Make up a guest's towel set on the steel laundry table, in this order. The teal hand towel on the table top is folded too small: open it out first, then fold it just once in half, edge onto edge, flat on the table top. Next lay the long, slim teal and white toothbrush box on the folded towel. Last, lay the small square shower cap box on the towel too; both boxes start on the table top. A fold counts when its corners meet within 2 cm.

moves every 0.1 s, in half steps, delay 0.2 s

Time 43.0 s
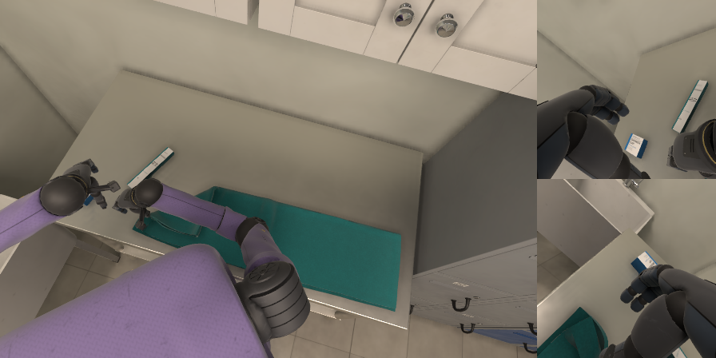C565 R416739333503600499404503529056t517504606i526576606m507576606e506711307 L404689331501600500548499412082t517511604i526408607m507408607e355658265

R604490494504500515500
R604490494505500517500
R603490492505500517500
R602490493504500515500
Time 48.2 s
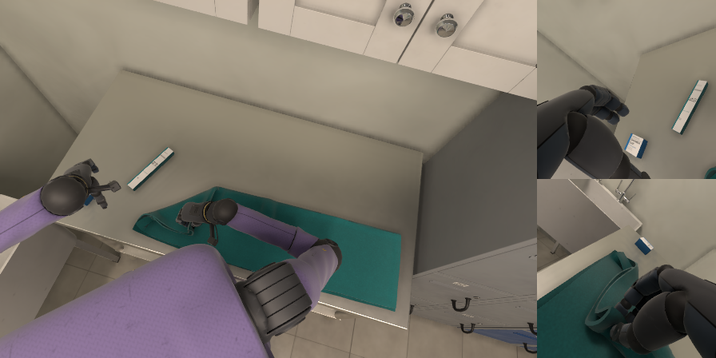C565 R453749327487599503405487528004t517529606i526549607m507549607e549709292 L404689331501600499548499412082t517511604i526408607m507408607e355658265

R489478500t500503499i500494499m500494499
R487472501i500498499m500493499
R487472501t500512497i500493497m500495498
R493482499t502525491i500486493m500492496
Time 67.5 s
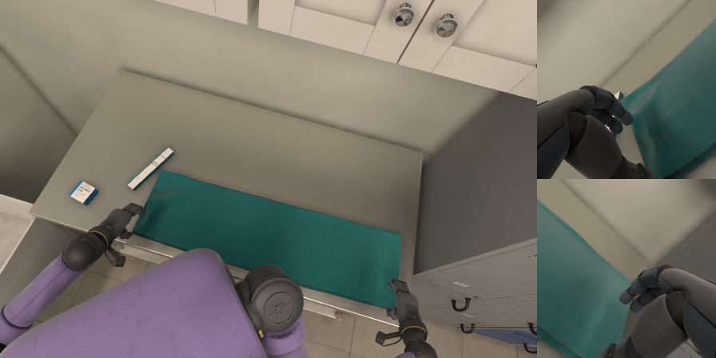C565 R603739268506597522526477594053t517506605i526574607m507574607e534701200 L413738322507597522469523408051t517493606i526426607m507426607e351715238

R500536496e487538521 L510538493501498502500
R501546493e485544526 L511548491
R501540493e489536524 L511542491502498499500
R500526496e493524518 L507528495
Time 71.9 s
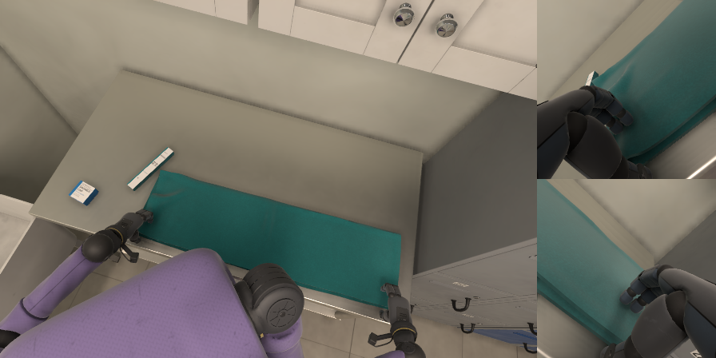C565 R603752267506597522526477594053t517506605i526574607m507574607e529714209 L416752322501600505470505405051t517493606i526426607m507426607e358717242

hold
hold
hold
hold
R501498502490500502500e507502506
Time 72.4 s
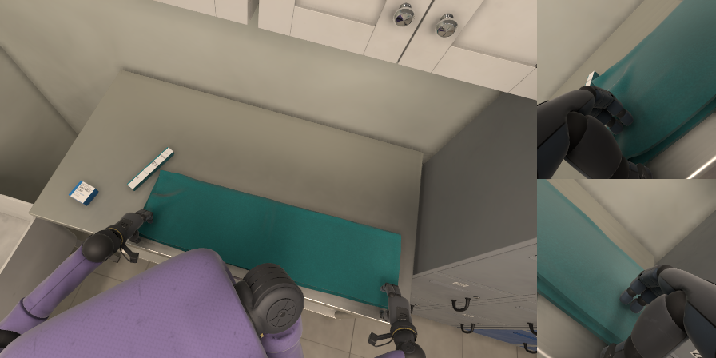C565 R603752267506597522526477594053t517506605i526574607m507574607e529714209 L416752322501600505470505405051t517493606i526426607m507426607e357717242

R502498504481500506500e516504511
R502498506478500505500e520508515
R502498504478500505500e518508516
hold
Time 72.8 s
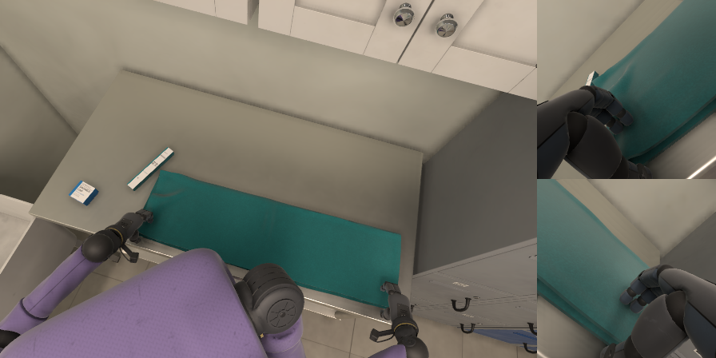C565 R603752268503599511526488596053t517506605i526574607m507574607e532715211 L416752322501600505470505405051t517493606i526426607m507426607e358717242

R502496499496500502500
R501498497
hold
Rt500506500i500495500m500495500 Lt500496500i500505500m500505500
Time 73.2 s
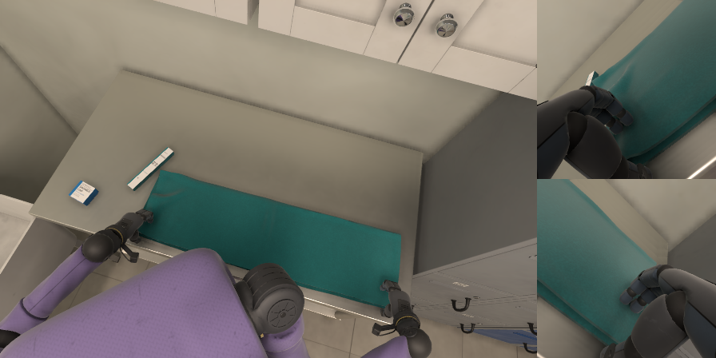C565 R603752268501600505527495596053t517506605i526574607m507574607e534716213 L416752322501600505470505405051t517493606i526426607m507426607e358716242

R500498500e497508508 L500498500
R502498504i500495500m500495500e497514514 L502498504t500496500i500505500m500505500
R501498506t500504500i500495499m500495499e500514515 L502498506t500496500i500505500m500505500
R500498504t500504500i500495499m500495499e499514513 L502496504t500496500i500505500m500505500
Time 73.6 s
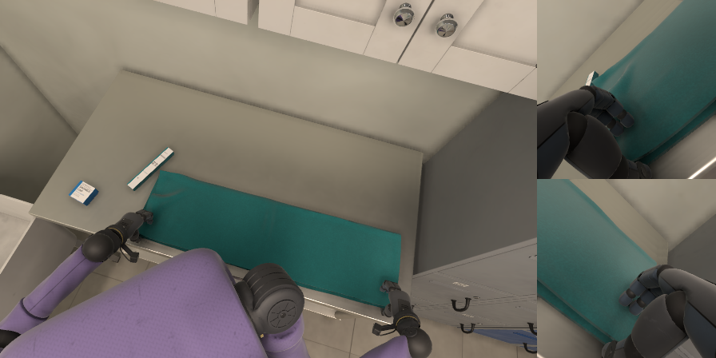C565 R603752268501600505527495596043t517511605i526570607m507570607e534717214 L416752322501600505470505405044t517490606i526430607m507430607e358716242

R502498504t500504500i500495500m500495500e500514515 L502496504t500496500i500505500m500505500
R502498504t500504500i500496500m500496500e500512515 L502498504t500496500i500505500m500505500
R502498506t500504500i500496500m500496500e500512515 L502498506t500496500i500505500m500505500
R502498504t500504500i500495500m500495500e500512515 L502498504t500496500i500505500m500505500
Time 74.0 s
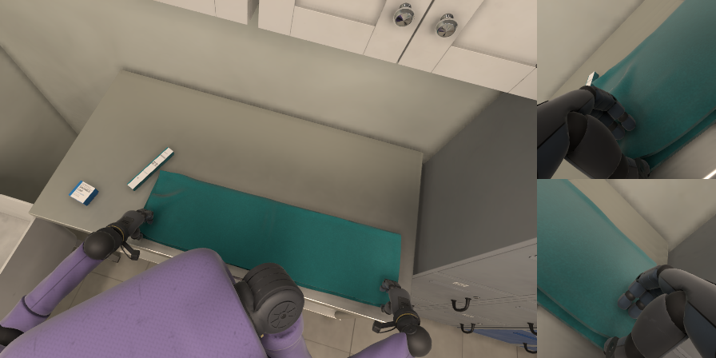C565 R603752270501600505527495596033t517515605i526564606m507564606e534720217 L416752324501600505470505405033t517486606i526436607m507436607e359716243

R502498504t500504500e500512515 L502498504t500495500i500505500m500505500
R502496504t500504500i500496500m500496500e501512517 L502496504t500495500i500505500m500505500
R502496504t500504500i500495500m500495500e501510517 L502496504t500495500i500505500m500505500
R502498506t500504500e501510517 L502498504t500495500i500505500m500505500
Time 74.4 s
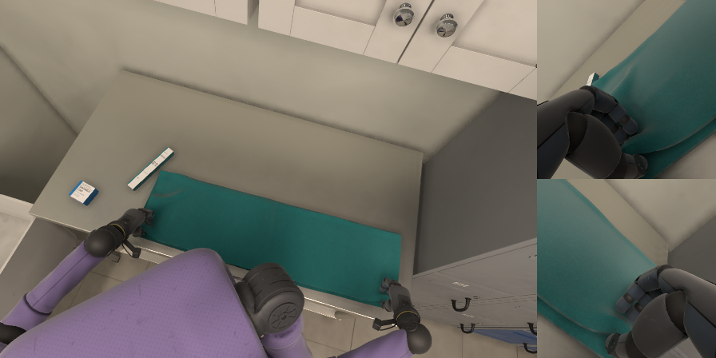C565 R604752271501600505527495596024t517520606i526559606m507559606e534723221 L417752325501600505470505405022t517480606i526442607m507442607e359716245

R502498504t500504500i500495500m500495500e501510517 L502498504t500495500i500505500m500505500
R502498504t499504500i500495500m500495500e500512515 L502498504t499495500i500505500m500505500
R502498504t499504500i500495500m500495500e501510517 L502496504t499495500i500505500m500505500
R502498504t500505500i500495500m500495500e501510517 L502496504t500494500i500506500m500506500
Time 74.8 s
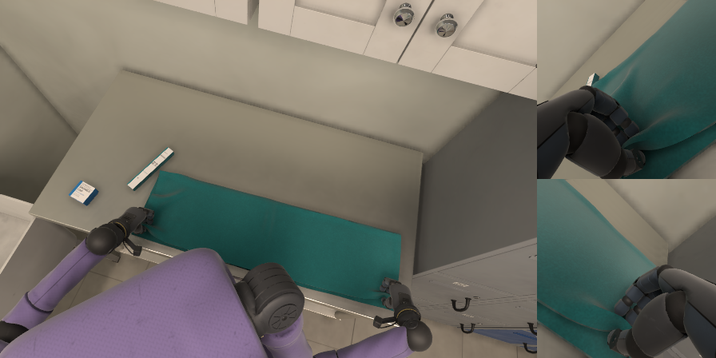C565 R604752273501600505527495596014t517524606i526553606m507553606e534725225 L417752326501600505470505405011t517475606i526448607m507448607e360716246

R502496504t500505500i500495500m500495500e501510517 L502498506t500494500i500506500m500506500
R502498504t500505500i500495500m500495500e501510517 L502498504t500493500i500506500m500506500
R501498502t500506500i500495500m500495500 Lt500495499i500507499m500507499
R500496500t500506500i500495500m500495500 L500496500t501490497i500506497m500505498
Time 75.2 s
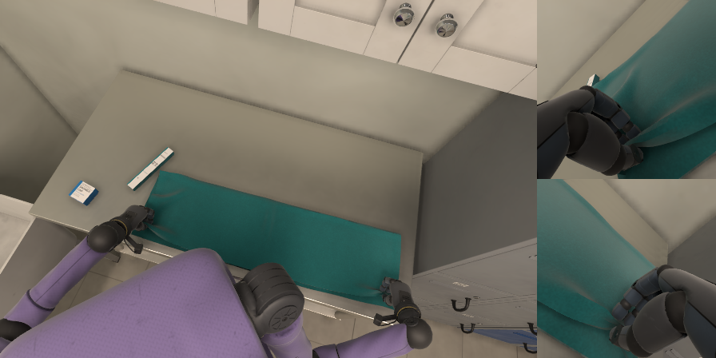C565 R605752274501600505527495596004t517528606i526548607m507548607e534727228 L418752328501600505470505405003t516472607i526453608m507453608e361715247

R502486504t500508500i500494500m500494500e504504514 L502486506t502477491i500515492m500510495
R505476511t500505499i500498499m500498499e510504518 L505476511t504466485i500521487m500513493
R504470515t501518494i500490495m500493497 L506470513t505464482i500523485m500514492
R503472512t503530487i500482489m500489494 L505470511
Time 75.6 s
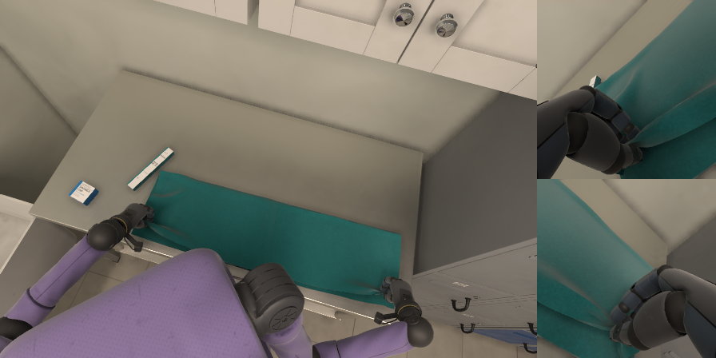C565 R605749276501600505526494596000t517530607i526544608m507544608e535728231 L418750330501600505470505405000t516470606i526455608m507455608e362714248

R502482506t504536481i500477485m500485492 L501480506
hold
R499496498t504528484i500481487m500489494
hold
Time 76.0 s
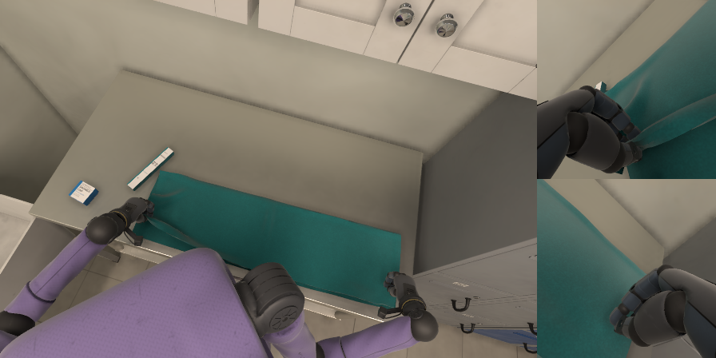C565 R606746278501600505527495596000t517538605i526540606m507540606e537727231 L419746332501600505470505405000t516470606i526455608m507455608e362712251

L501498497
Rt501504499i500499499m500501500
hold
L500496496
R498498496t501507497i500496497
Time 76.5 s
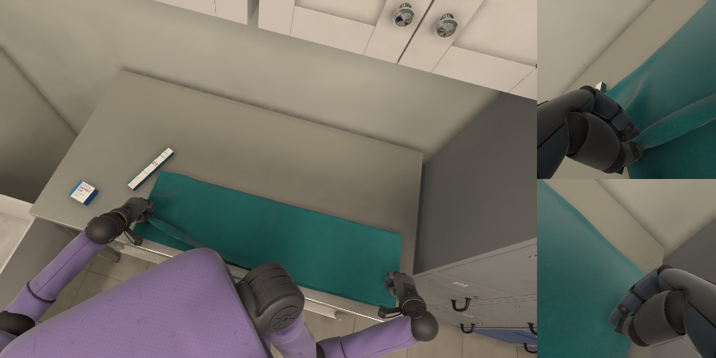C565 R606746278501600505527495596000t517537605i526542606m507542606e537727231 L419746332501600505470505405000t516470606i526455608m507455608e362713251

Rt501506498i500497498
Rt500504498i500498498m500500499
Rt500500499i500500499m500501500
hold
R500498496t500502499
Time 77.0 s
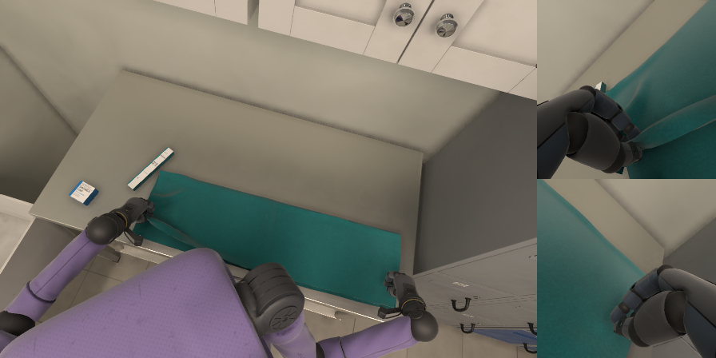C565 R606746278501600505527495596000t517537605i526544606m507544606e537727231 L419746331501600505470505405000t516470606i526455608m507455608e362713251

Rt500496500i500505501m500506501
R499500494t499481502i500519503m500520503
R498500490t499468501i500529501m500530501
R497500488t500471500i500528499m500523500
R497502488i500517498m500515498
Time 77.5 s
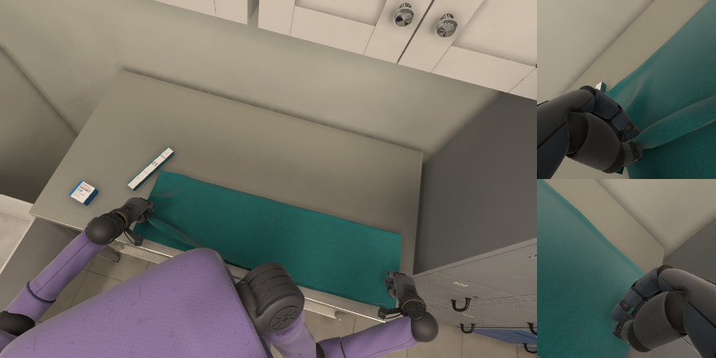C565 R606746277501600505527495596014t516526606i526556608m507556608e537727231 L419746331501600505470505405000t516470606i526455608m507455608e362713251

R498502490m500508499
R498502490t501498500i500503499m500503499
R497502488
R497502488
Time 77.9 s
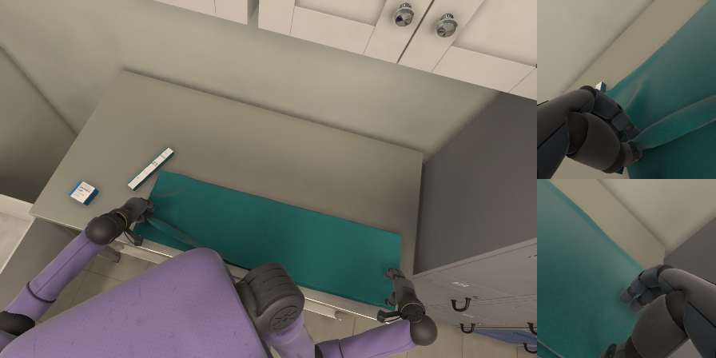C565 R605747275501600505527495596059t516503606i526577607m507577607e536727230 L419746331501600505470505405000t516470606i526455608m507455608e362713251

R497502488
R497504488
R497504488
R497502488e493506503
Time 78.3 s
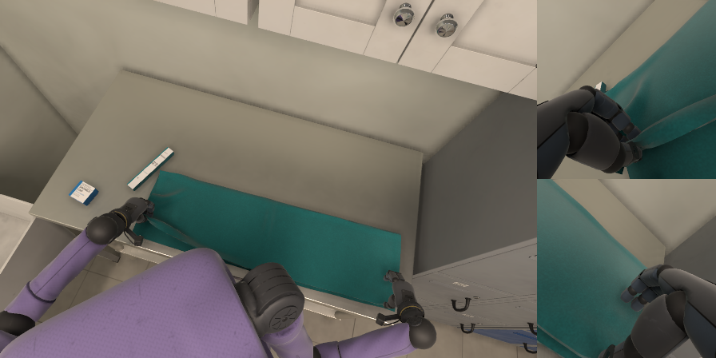C565 R605748273501600505527495596059t517503606i526577606m507577606e535727229 L419746331501600505470505405000t516470606i526455608m507455608e362713251

R497502488e493510509
R496502491e493510514
R498502490e494508511
R498502490499500498500e494504507
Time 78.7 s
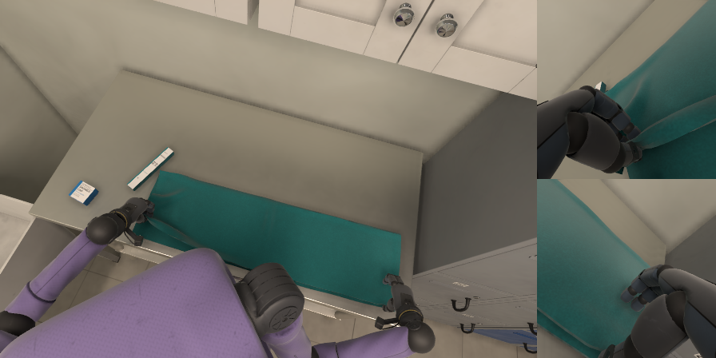C565 R604749271501600505527494596059t517503606i526577606m507577606e533729231 L419746331501600505470505405000t516470606i526455608m507455608e362713251

R498504490
R497508493
R498510496
R499508498
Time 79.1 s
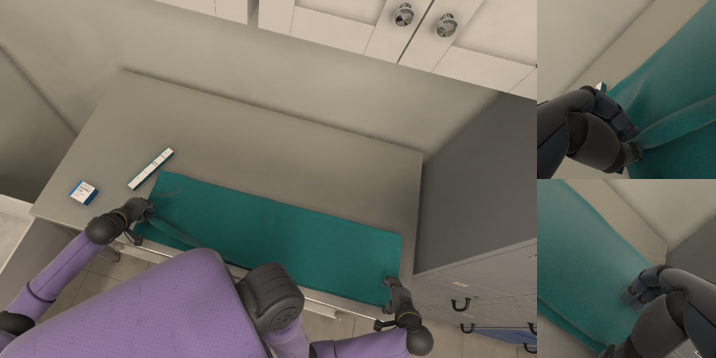C565 R604750270502600505526495596059t517503606i526577606m507577606e532729231 L419746331501600505470505405000t516470606i526455608m507455608e362713251

R501506497e499508513
Re500508515
hold
hold
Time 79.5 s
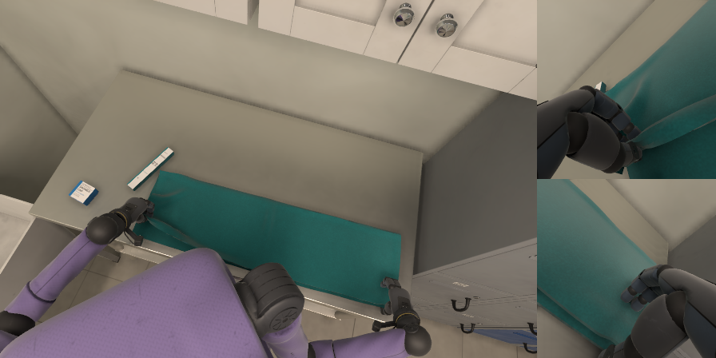C565 R604753270502600505526495596059t517503606i526577606m507577606e532730233 L419746331501600505470505405000t516470606i526455608m507455608e362713251

hold
R500498500t500503500i500496500m500496500
R501498502t500504500i500495500m500495500
R502496504t500504500i500495500m500495500
R502496504t500504500i500495500m500495500
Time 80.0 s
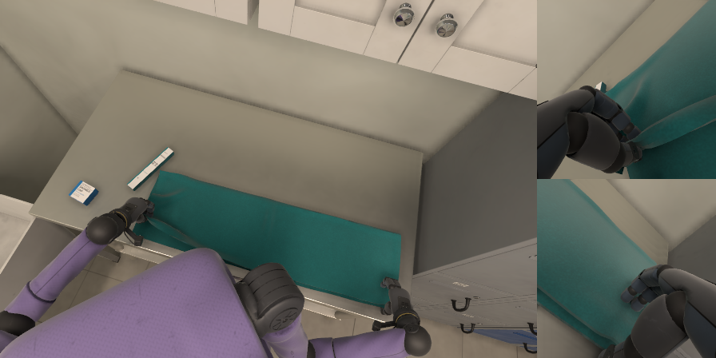C565 R604753270502600505526495596056t517504606i526576606m507576606e532730234 L419746331501600505470505405000t516470606i526455608m507455608e362713251

R502498504t499504500i500495500m500495500
R502498504i500495500m500495500
R502498504t500504500i500495500m500495500
R500498504i500495500m500495500
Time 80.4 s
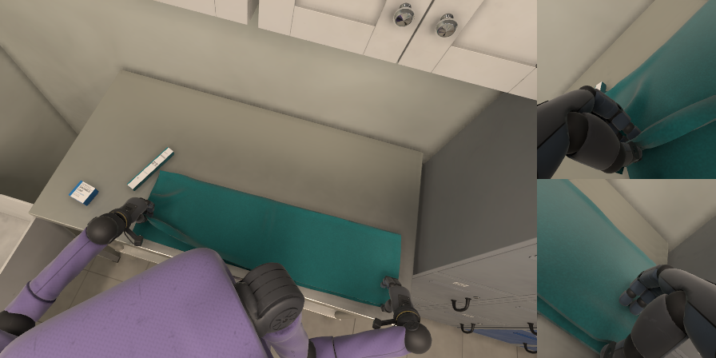C565 R604752271502600505526495596045t517509606i526570606m507570606e532730234 L419746331501600505470505405000t516470606i526455608m507455608e362713251

R500498504t500504500i500495500m500495500
R501498502t500504500i500495500m500495500
R501498502t500504500i500495500m500495500
R502498504t500505500i500495500m500495500
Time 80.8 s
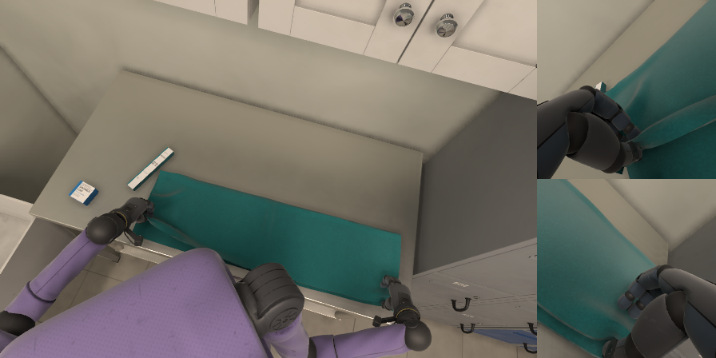C565 R604752273502600505526495596035t517513606i526564606m507564606e533731235 L419746331501600505470505405000t516470606i526455608m507455608e362713251

R502496504t500505500i500495500m500495500
R502498504t500505500i500495500m500495500
R502498504t500505500i500495500m500495500
R502498504t500506500i500495500m500495500
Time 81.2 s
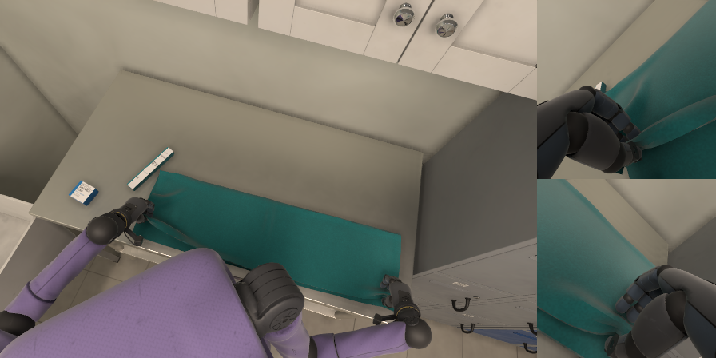C565 R605752274502600505526495596024t517518606i526558607m507558607e533731235 L419746331501600505470505405000t516470606i526455608m507455608e362713251

R502496504t500506500i500495500m500495500
R502496504t500506500i500495500m500495500
R502498504t500506500i500495500m500495500
R502498504t499507500i500494500m500494500
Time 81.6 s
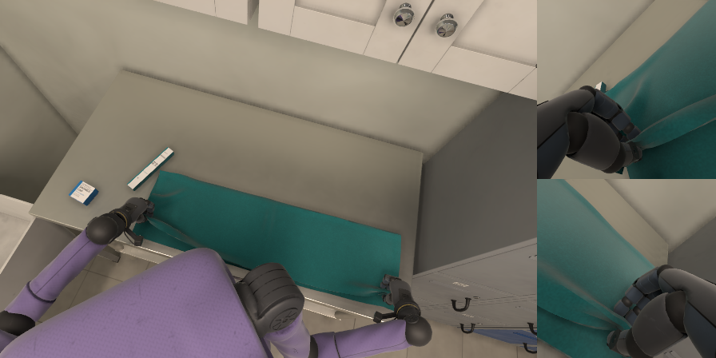C565 R605752275502600505526495596013t517523606i526552607m507552607e534731236 L419746331501600505470505405000t516470606i526455608m507455608e362713251

R502498504t499508499i500494499m500494499
R501498502t499504498i500493499m500493499
R500498500t499504498i500493499m500498499
R500496500
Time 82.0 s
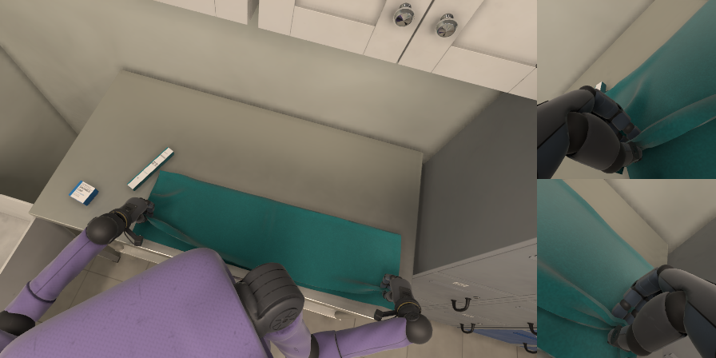C565 R606752277502600505526495596007t517525607i526548607m507548607e535731236 L419746331501600505470505405000t516470606i526455608m507455608e362713251

R501486506t500511498i500495498m500497499
R502476510t502523493i500488493m500493496
R504470514t503533486i500481488m500489494
R504472514t503535483i500479486m500487493
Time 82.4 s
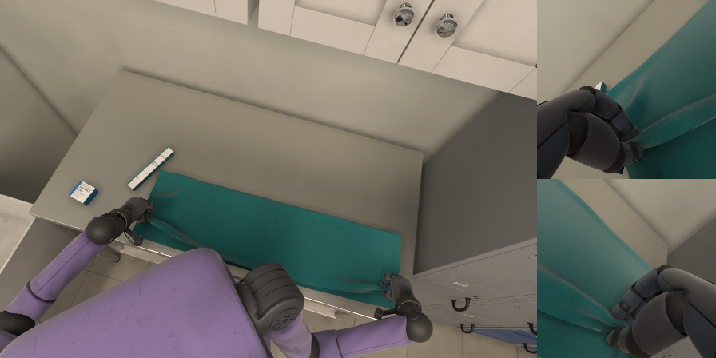C565 R606750278502600505526495596006t517524606i526546607m507546607e536730237 L419746331501600505470505405000t516470606i526455608m507455608e362713251

R502482506t502533484
R502492499
hold
Ri500479487
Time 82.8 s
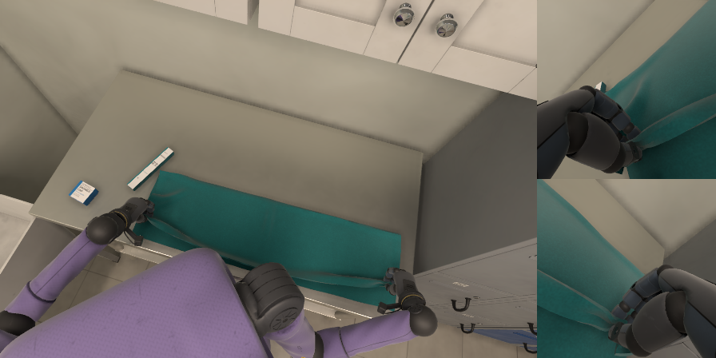C565 R607746280502600505526495596001t519528606i526545606m507545606e538730237 L419746331501600505470505405000t516470606i526455608m507455608e362713251

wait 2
Rt502533484
R499496498
R502488504 L502490504
R503478512502500499500 L505480511502498499500
R506462524503500497500e519498518 L508464525504498498500
R509446535 L511452535506498498500
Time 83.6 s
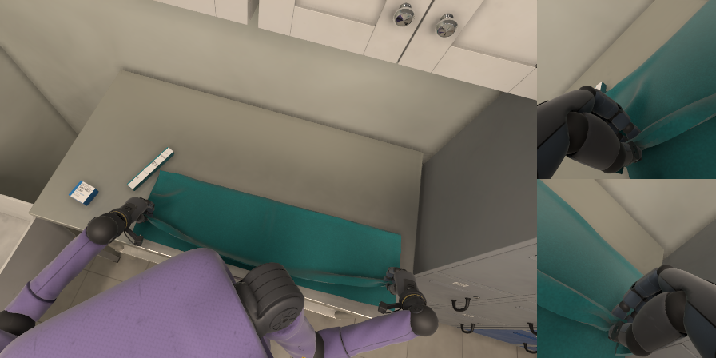C565 R607745281502600505527495596001t519528606i526545607m507545607e539729238 L419745332501600505470505405000t516470606i526455608m507455608e363712252

R513430546503500497500 L515438544508496499500
R516422552502500495500 L516432548508496499500
R516422558504502494500 L518430551508496499500
R516428563505502496500 L518434551510496498500
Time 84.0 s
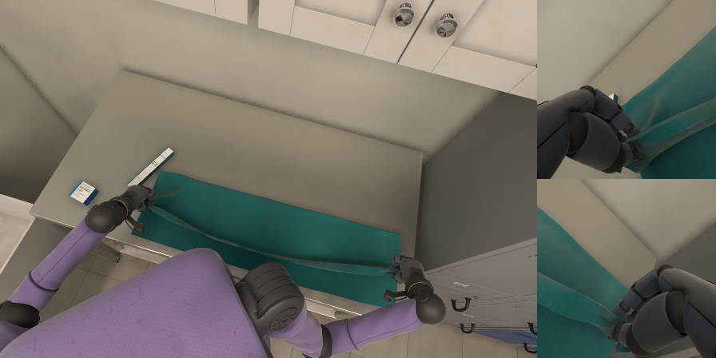C565 R610732291505600507526492596001t519528606i526545607m507545607e548727243 L422734341502600509472510404000t516470606i526455608m507455608e367706260

R519436568504500494500 L518442551512496497500e524462535
R522444576506500493500 L518448551514496496500e515452535
R523452584506500493500 L518454551515496496500e510446533
R523460588506500493500 L518460551515496496500e511444530
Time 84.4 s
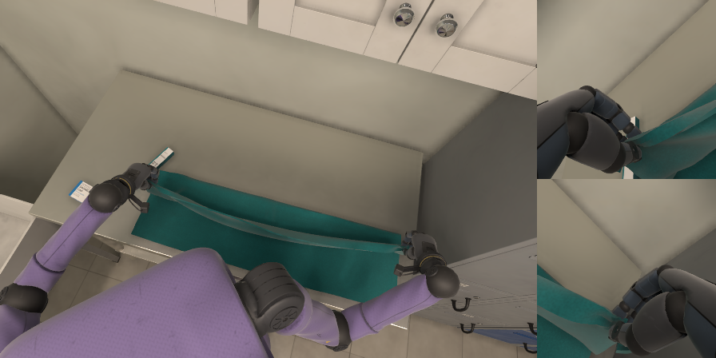C565 R614718306509599509527489596001t519528606i526545607m507545607e559721252 L426721353504599516475517405000t516469606i526455608m507455608e372697268

R525472587506502493500 L518474547515496496500e516454526
R524486586507502495500 L517488539514496496500e519468520
R522508582 L514508527510496498500e521482513
R521528578506500498500 L512526519508494499500e518492507
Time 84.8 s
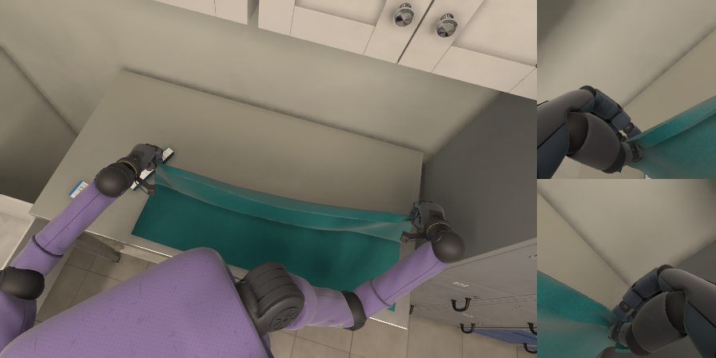C565 R620711326513598513527484595001t519528606i526545607m507545607e566716264 L431714365506596527479528406000t516469606i526454608m507454608e376687274

R522542576506502499500m500487493 L511542510506494499500e518498505
R523550573 L509550507504494498500e517498504
R520554566504500500500 L508552503502494499500e520508502
R516556558 L506552498500494500500e523520499
